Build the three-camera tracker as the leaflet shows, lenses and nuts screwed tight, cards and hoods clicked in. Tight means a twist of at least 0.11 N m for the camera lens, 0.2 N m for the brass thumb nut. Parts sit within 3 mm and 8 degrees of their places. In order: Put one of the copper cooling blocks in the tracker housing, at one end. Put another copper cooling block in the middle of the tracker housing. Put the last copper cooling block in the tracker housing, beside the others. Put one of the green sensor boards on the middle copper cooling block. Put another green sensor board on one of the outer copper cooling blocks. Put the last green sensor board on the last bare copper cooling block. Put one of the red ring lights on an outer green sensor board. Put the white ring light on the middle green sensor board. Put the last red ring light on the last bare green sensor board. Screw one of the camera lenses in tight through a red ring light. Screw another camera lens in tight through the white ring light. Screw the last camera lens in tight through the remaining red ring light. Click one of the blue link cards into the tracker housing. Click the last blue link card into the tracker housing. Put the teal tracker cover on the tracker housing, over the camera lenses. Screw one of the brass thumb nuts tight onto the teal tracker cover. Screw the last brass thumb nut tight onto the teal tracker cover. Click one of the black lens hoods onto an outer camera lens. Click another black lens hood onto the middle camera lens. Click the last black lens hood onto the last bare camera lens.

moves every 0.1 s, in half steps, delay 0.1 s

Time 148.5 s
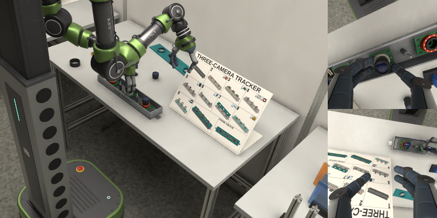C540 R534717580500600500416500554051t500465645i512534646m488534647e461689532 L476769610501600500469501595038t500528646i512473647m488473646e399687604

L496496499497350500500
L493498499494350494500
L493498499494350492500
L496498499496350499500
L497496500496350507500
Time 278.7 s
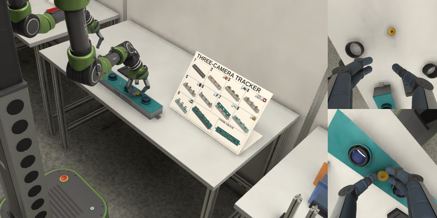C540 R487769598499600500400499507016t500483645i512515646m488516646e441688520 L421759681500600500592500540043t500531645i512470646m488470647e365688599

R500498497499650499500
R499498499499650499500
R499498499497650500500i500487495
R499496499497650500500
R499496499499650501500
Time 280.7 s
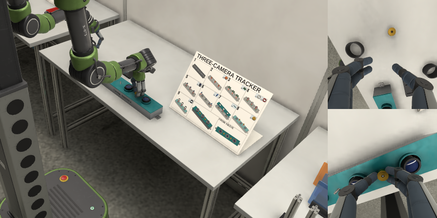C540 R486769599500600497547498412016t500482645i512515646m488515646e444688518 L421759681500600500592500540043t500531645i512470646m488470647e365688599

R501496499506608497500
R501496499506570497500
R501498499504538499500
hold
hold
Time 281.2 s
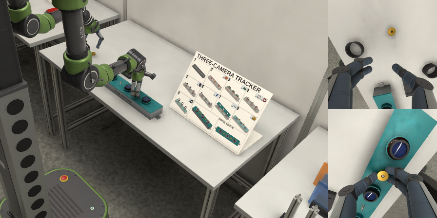C540 R486769599499600499478499402016t500482645i512515646m488515646e439689512 L421759681500600500592500540043t500531645i512470646m488470647e365688599

hold
hold
R500496500501496499500t500509497i500494498m500494498
R500496500501488499500t500499500i500499500m500499500
R500498497501462499500t500498500i500501500m500501500
R500498497500432500500t500497500i500502500m500502500
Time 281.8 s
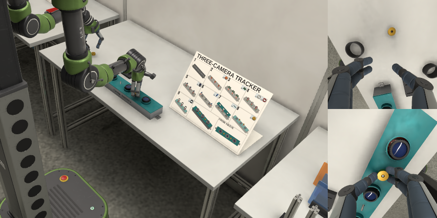C540 R487769599500600499481499402018t500481645i512516647m488516647e439689511 L421759681500600500592500540043t500531645i512470646m488470647e365688598

R499498499500398500500t500497500i500503500m500504500
R497498500501372501500i500504500
R499498501501358501500t500498500
R499496501503352503500m500502500
R497496500503350503500t500500499i500502500m500502500
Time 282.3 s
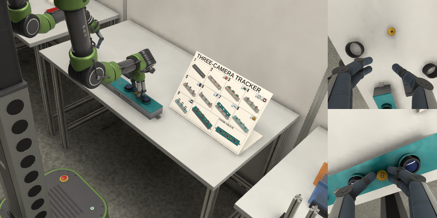C540 R486769598501600499547498412026t500477645i512520646m488520647e444688518 L421759681500600500592500540043t500531645i512470646m488470647e365688599

R499496499500348503500t500501500i500502500m500502500
R497498497500348503500t500500501i500502500
R497498497499348501500t500499501m500501500
R497498497497350503500i500501500
R499498496497350500500
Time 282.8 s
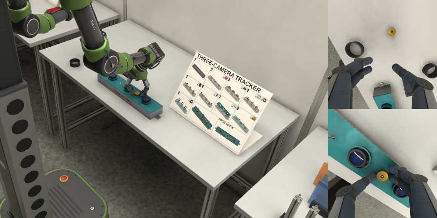C540 R486769598501600501599499511028t500477645i512522647m488522647e454685532 L421759681500600500592500540043t500531645i512470646m488470647e365688598

R499498496497350500500
R499498496499348499500
R499498496499348499500
R499498496496350499500t500499500
R500498497496350499500
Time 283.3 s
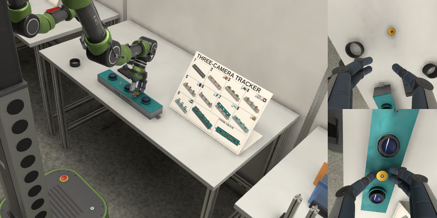C540 R487769598500600502538498593029t500476645i512523647m488523647e456681542 L421759681500600500592500540043t500531645i512470646m488470647e365688598

R500498497496350499500
R500498497499348499500
R500498497499348499500
R500498497500348497500
R500498497500350497500
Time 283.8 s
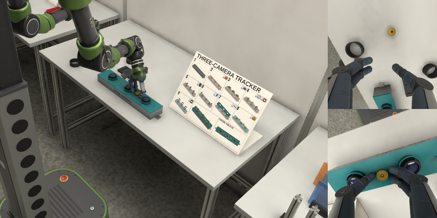C540 R487769598499600500437499577030t500476645i512523647m488523647e448684537 L421759681500600500592500540043t500531645i512470646m488470647e365688598

R500498497501350499500
R500498497501350499500
R501498499501352499500
R500498500504356499500
R500498500504370499500
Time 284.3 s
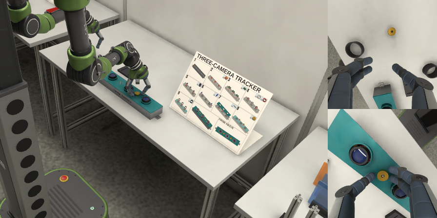C540 R487769598498600498402498482030t500476645i512523647m488523647e441688520 L421759681500600500592500540043t500531645i512470646m488470647e365688598

R500498500506390497500
R501498501506428497500
R501498501504462499500
hold
hold
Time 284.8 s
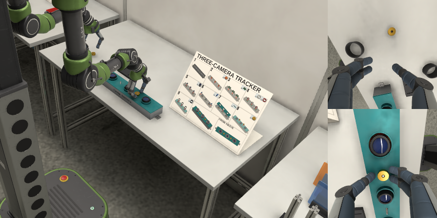C540 R487769599500600499429500430030t500476645i512523647m488523647e438689512 L421759681500600500592500540043t500531645i512470646m488470647e365688599

R499498499
hold
Rt500505500i500495500m500495500
R499498499500502500500
R499498499500508500500i500495500m500495500
R500498500500514500500t500505500i500495500m500495500
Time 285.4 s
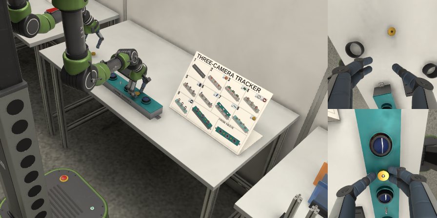C540 R487769599500600500430500429023t500479645i512520647m488520647e438689511 L421759681500600500592500540043t500531645i512470646m488470647e365688599

R499500499500528500500i500495500m500494500
R500500497500552500500t500502499i500498499m500497499
R500500497500582500500t500508497i500493497m500492497
R500500497500614500500t500515493i500489495m500488494
R500500497501634499500t500518492i500488495m500487494
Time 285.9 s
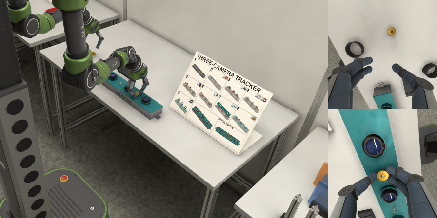C540 R487769598499600500414499450018t500481645i512516646m488517647e439689513 L421759681500600500592500540043t500531645i512470646m488470647e365688599

R500498497500646497500t500518492i500488496m500487495
R500498497499648499500
R500498497499650499500t500517493
R500498497497650500500i500487495
R497498497497650500500
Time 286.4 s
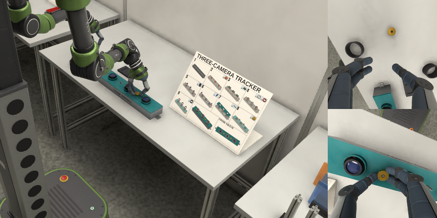C540 R487769598499600501411499545016t500483644i512516646m488515646e444687528 L421759681500600500592500540043t500531645i512470646m488470647e365688598

R497498497497650500500
R499498499497650500500
R499498499499650501500
R499496499500650503500
R497496500500650503500
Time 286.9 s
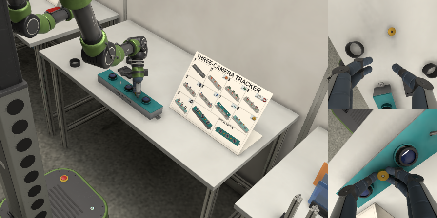C540 R487769598501600501497499600015t500483644i512515646m488515646e452682541 L421759681500600500592500540043t500531645i512470646m488470647e365688598

R499498501500650503500
R499498501500650503500
R499498501501650504500
R499498501503652503500
R500498500503652503500
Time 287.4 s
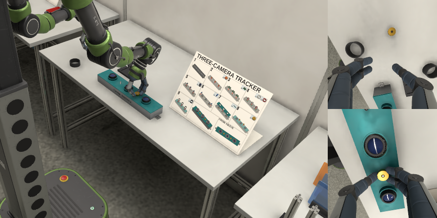C540 R486769598502600499586499552016t500483644i512515646m488515646e457682540 L421759681500600500592500540043t500531645i512470646m488470647e365688598

R501498501503652503500
R501498501503652503500
R501498501504652501500
R501498501504652501500
R503498500504652499500
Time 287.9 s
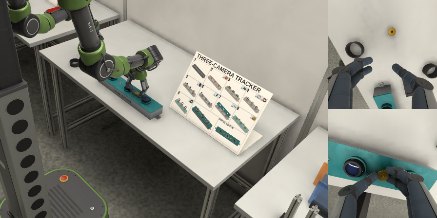C540 R486769598500600498586499450016t500483644i512515646m488515646e450687526 L421759681500600500592500540043t500531645i512470646m488470647e365688599

R503498500504652499500
R503498500504642499500
R501498499506624497500
R501498499506594497500
R501498499504556499500
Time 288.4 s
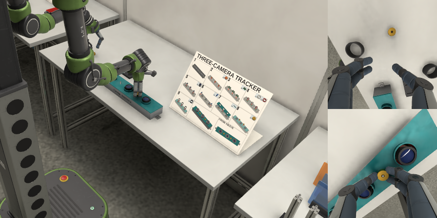C540 R486769599499600498502498400016t500482644i512515646m488515646e440689514 L421759681500600500592500540043t500531645i512470646m488470647e365688599

hold
R501498499501510499500
hold
hold
hold
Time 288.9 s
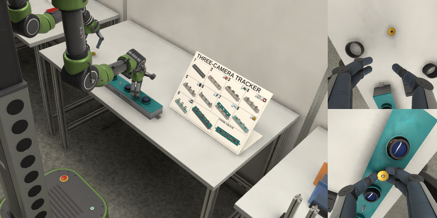C540 R486770599499600499477499403016t500483644i512515646m488515646e439689511 L421759681500600500592500540043t500531645i512470646m488470647e365688599

R500496500501496499500t500513495i500490497m500490497
R499496499501486499500t500505498i500496499m500496499
R499498499501460499500t500499500i500501500m500501500
R500498497500432500500t500498500i500502500m500502500
R497498497500398500500t500497500i500503500m500503500
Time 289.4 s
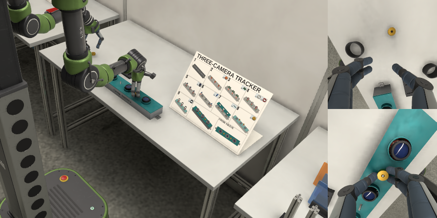C540 R486769599500600499490499401019t500481645i512517646m488517647e439689512 L421759681500600500592500540043t500531645i512470646m488470647e365688599

R497498497501372501500t500497500i500503500m500503500
R499498499501356501500
R499498499503350503500
R500498500503348503500t500499500
R499498499500346503500
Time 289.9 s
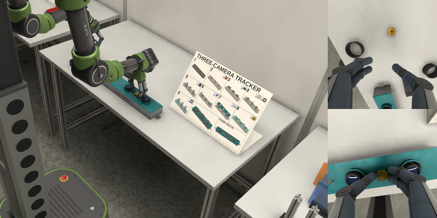C540 R486769598501600500573499432025t500478645i512520646m488519646e446688520 L421759681500600500592500540043t500531645i512470646m488470647e365688599

R499498499499346501500t500501500m500501500
R499498496499348501500
R499498496497348503500m500502500
R499498496496348501500t500501500m500501500
R500498497497348500500
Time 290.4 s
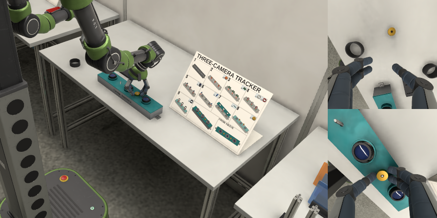C540 R486769598501600501597499523024t500478645i512520646m488520646e456684535 L421759681500600500592500540043t500531645i512470646m488470647e365688598

R500498497497348500500
R500498497497348500500i500501500m500501500
R500498497499348499500
R500498497499348499500
R500498497499346499500
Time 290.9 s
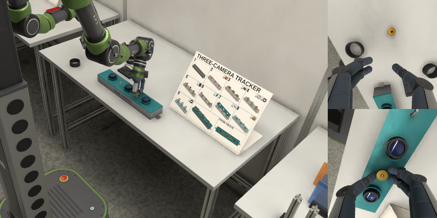C540 R487769598499600501515499599025t500479645i512521646m488521646e455681543 L421759681500600500592500540043t500531645i512470646m488470647e365688598

R500498500499346499500
R499498499497348497500
R500498497500348497500
R500498497500348497500
R499498499501348499500t500499500m500501500
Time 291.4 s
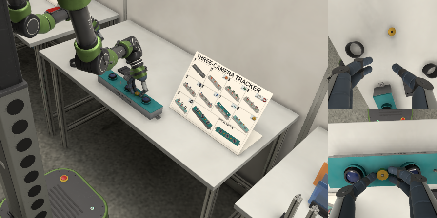C540 R487769599499600500419499559025t500479645i512521646m488521646e446686533 L421759681500600500592500540043t500531645i512470646m488470647e365688598

R499498499503350497500i500501500
R499498499503366497500t500498500
R499498499503390497500t500498501i500502500m500501500
R500498500503430497500
R500498500504464499500
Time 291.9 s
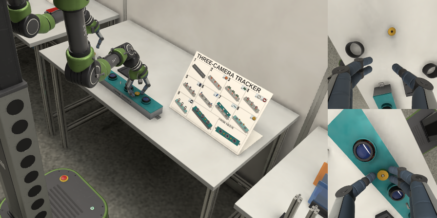C540 R487769599499600499403499474028t500477645i512522646m488522646e440689517 L421759681500600500592500540043t500531645i512470646m488470647e365688599

hold
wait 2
R500498497500500500500
hold
hold
R499500499500502500500t500505500i500495500m500496500
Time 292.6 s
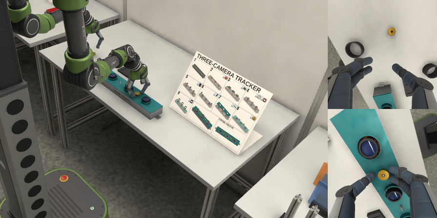C540 R487769599500600500409500459030t500476646i512523646m488523646e439689514 L421759681500600500592500540043t500531645i512470646m488470647e365688599

R499500499500506500500
R499500499500510500500t500505500m500496500
R499498499500520500500t500505500i500495500m500496500
R499500499500544500500t500505500i500498500m500496500
R500500497500572500500t500501500i500501500m500496500
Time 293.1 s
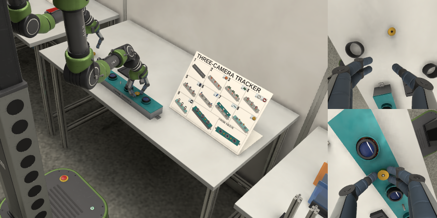C540 R487769599500600500407500464020t500481646i512519647m488518646e440689515 L421759681500600500592500540043t500531645i512470646m488470647e365688599

R500500497500604500500t500502499i500498499m500499500
R500500497500628500500t500515494i500488496m500491497
R499500496500644500500t500527486i500478491m500482492
R500500494497650500500t500535479i500472487m500476488
R499500496497652500500m500478489
